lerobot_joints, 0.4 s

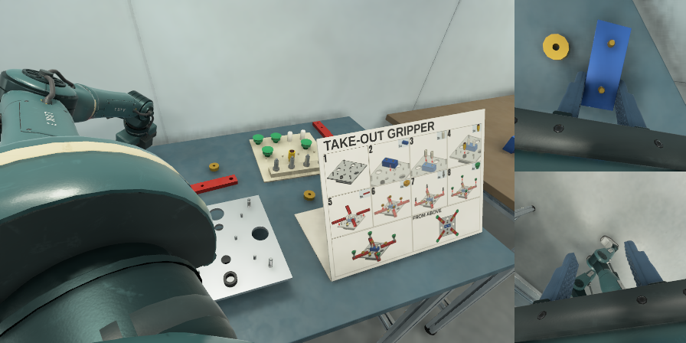R joints 98 97 -94 124 -89 93 -110, 310 -421 167, 0 0 -100, -68 -73 0, 60. L joints 33 92 -69 54 -93 57 83, 210 819 38, -16 38 -91, 92 39 0, 36. Torso joints 405. Base. Head 50 40. Camera 84 65 523, 49 59 -64, 76 -64 0
{"right_j1.pos": 97.9, "right_j2.pos": 96.8, "right_j3.pos": -94.2, "right_j4.pos": 123.9, "right_j5.pos": -89.0, "right_j6.pos": 93.4, "right_j7.pos": -110.1, "right_grip.pos": 55, "left_j1.pos": 32.7, "left_j2.pos": 92.1, "left_j3.pos": -68.8, "left_j4.pos": 53.9, "left_j5.pos": -92.7, "left_j6.pos": 56.8, "left_j7.pos": 82.8, "left_grip.pos": 33, "t1.pos": 405.1, "forward.pos": 0.0, "left.pos": 0.0, "turn_left.pos": 0.0, "pan.pos": 49.9, "tilt.pos": 40.0}

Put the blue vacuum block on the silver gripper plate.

{"right_j1.pos": 97.8, "right_j2.pos": 96.9, "right_j3.pos": -94.3, "right_j4.pos": 123.9, "right_j5.pos": -89.0, "right_j6.pos": 93.3, "right_j7.pos": -110.2, "right_grip.pos": 55, "left_j1.pos": 34.6, "left_j2.pos": 107.8, "left_j3.pos": -78.7, "left_j4.pos": 80.7, "left_j5.pos": -91.3, "left_j6.pos": 37.6, "left_j7.pos": 63.3, "left_grip.pos": 0, "t1.pos": 405.3, "forward.pos": 0.0, "left.pos": 0.0, "turn_left.pos": 0.0, "pan.pos": 49.9, "tilt.pos": 40.0}
